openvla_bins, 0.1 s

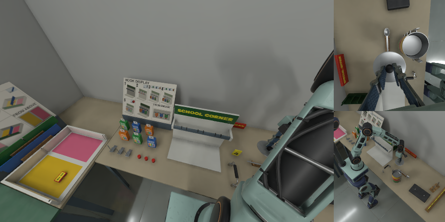R 531 182 560, 0 72 69, -4 69 -72, 22. Base. Camera 739, 0 -73 -69

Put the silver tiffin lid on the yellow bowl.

133 141 117 128 128 128 19 128 128 128
